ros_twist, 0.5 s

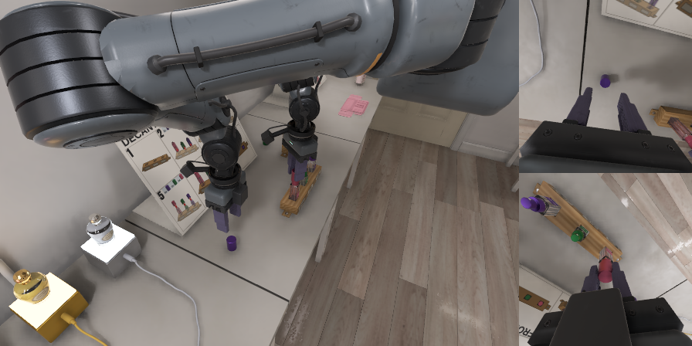R 241 25 925, 0 0 -100, -80 60 0, 24. L 323 246 913, 0 0 -100, 1 -100 0, 46. Camera 46 624 1440, 35 -68 -64, -89 -46 0

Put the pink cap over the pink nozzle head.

right_twist: {linear: {x: -0.001, y: 0.000, z: -0.008}, angular: {x: 0.00, y: 0.00, z: 0.00}}
right_gripper: {position: 0.015}
left_twist: {linear: {x: 0.000, y: 0.000, z: 0.000}, angular: {x: 0.00, y: 0.00, z: 0.00}}
left_gripper: {position: 0.046}
